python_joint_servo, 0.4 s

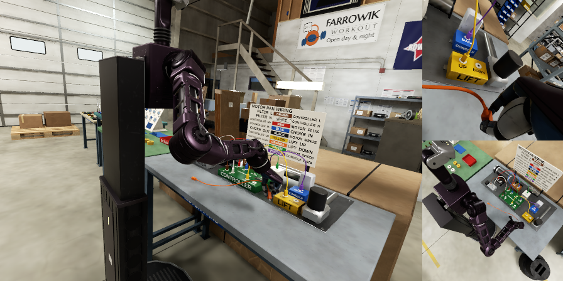R joints -37 40 17 117 15 -56 49, 298 -407 104, 1 1 -100, 83 -56 0, 2, tips 13 29 104, 13 49 105, 6 38 52, -8 36 47, -18 35 43. Torso joints 882. Base. Camera -334 -778 463, 64 73 -24, 77 -64 8
arm.servo_j([-0.643, 0.694, 0.295, 2.035, 0.263, -0.985, 0.856])
arm.gripper.move(0.002)
arm.move_thumb(0.013, 0.029, 0.104)
arm.move_index(0.013, 0.049, 0.105)
arm.move_middle(0.006, 0.038, 0.052)
arm.move_ring(-0.008, 0.036, 0.047)
arm.move_little(-0.018, 0.035, 0.043)
torso.move(0.882)
base.move(0.000, 0.000, 0.000)

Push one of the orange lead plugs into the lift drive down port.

arm.servo_j([-0.505, 0.601, 0.344, 1.962, 0.279, -1.028, 0.985])
arm.gripper.move(0.000)
arm.move_thumb(0.014, 0.043, 0.100)
arm.move_index(0.015, 0.036, 0.100)
arm.move_little(-0.018, 0.034, 0.044)
